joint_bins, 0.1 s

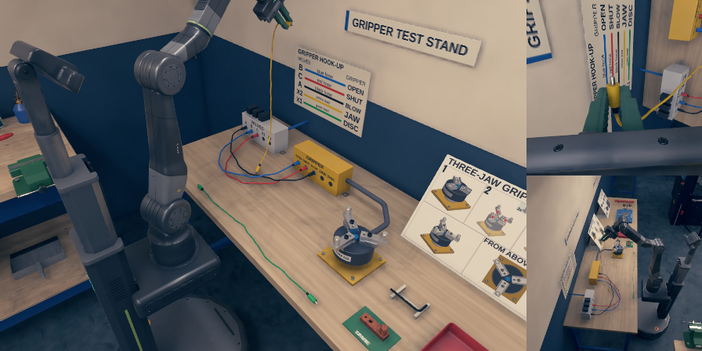R joints -15 16 30 -7 92 98, 579 48 1460, 66 6 -75, -74 -6 -67, 13. Torso joints 405. Base. Camera -210 -913 1764, 47 66 -59, 81 -59 -2

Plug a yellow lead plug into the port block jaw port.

128 128 128 128 128 128 0 128 128 128 128
